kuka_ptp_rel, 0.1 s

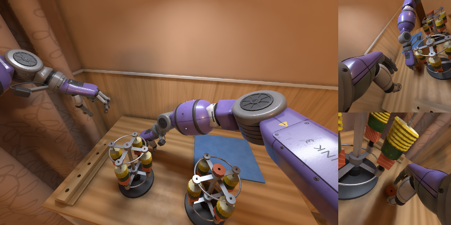R joints 101 6 -121 67 122 -26 -30, 508 106 35, 0 0 -100, 29 96 0, 28, tips 15 17 125, 15 76 125, 6 44 74, -10 40 67. L joints -49 118 58 83 141 -57 -66, 514 276 262, 13 -10 -99, -36 92 -14, 39, tips 15 -20 124, 24 -74 125, 7 -74 125, -10 -40 66. Torso joints 517. Base. Camera 118 0 530, 82 0 -57, 0 -100 0

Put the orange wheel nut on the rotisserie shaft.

R: PTP_REL {A1 -0.39, A2 -0.15, A3 0.02, A4 -0.30, A5 -0.16, A6 0.11, A7 -0.08}
R: GRIP(27.8)
L: GRIP(38.8)
